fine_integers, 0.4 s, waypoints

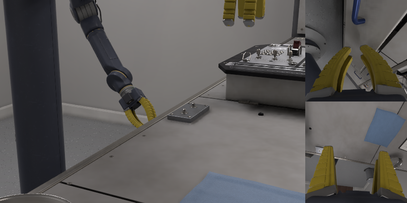R 591 -529 1030, 0 0 -100, -20 -98 0, 110. L 310 297 557, 57 -53 -63, 76 5 65, 24. Camera 540 -1278 1103, -13 95 -27, 99 13 0
59098,-52931,103037,31210,-3136,10,11012,30952,29720,55705,17174,14529,1335,2401

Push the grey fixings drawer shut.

59108,-52934,103033,31210,-3139,10,11014,31136,29503,54017,17022,14564,1401,2289
